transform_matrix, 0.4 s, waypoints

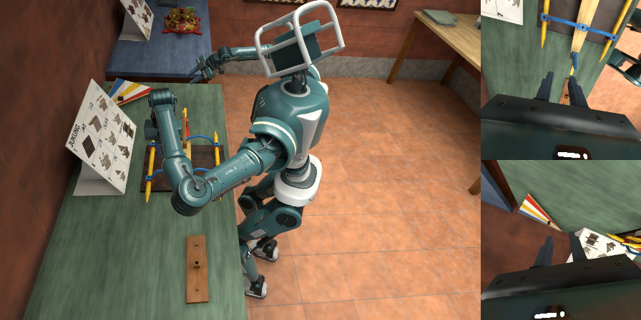R 569 -305 182, 70 31 -65, -68 56 -47, 31. L 359 306 295, 0 0 -100, -90 -44 0, 30. Base. Camera -71 985 1062, 18 -69 -70, -94 -34 9
right matrix: -0.216 -0.685 0.696 0.569 -0.768 0.559 0.312 -0.305 -0.602 -0.467 -0.647 0.182; gripper: 0.031
left matrix: 0.438 -0.899 0.003 0.359 -0.899 -0.438 -0.002 0.306 0.003 -0.001 -1.000 0.295; gripper: 0.030
base: 0.000 0.000 0.000

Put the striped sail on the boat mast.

right matrix: -0.469 -0.479 0.742 0.594 -0.527 0.826 0.201 -0.326 -0.709 -0.297 -0.639 0.176
left matrix: 0.438 -0.899 -0.001 0.337 -0.899 -0.438 -0.001 0.345 0.001 0.001 -1.000 0.290
